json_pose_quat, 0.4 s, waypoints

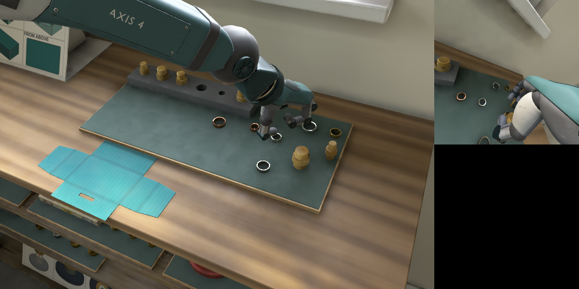R 653 -269 71, 0 1 -100, 90 -44 -1, 22, tips 16 21 107, 17 72 108, 6 43 75. Camera 170 -525 584, 53 46 -71, 62 -79 -5
{"arm": {"position": [0.653, -0.269, 0.071], "rotation": [0.004, -0.848, -0.530, 0.000], "gripper": 0.022, "thumb": [0.016, 0.021, 0.107], "index": [0.017, 0.072, 0.108], "middle": [0.006, 0.043, 0.075]}}

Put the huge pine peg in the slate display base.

{"arm": {"position": [0.646, -0.312, 0.064], "rotation": [0.000, -0.862, -0.507, 0.000], "index": [0.017, 0.073, 0.107]}}
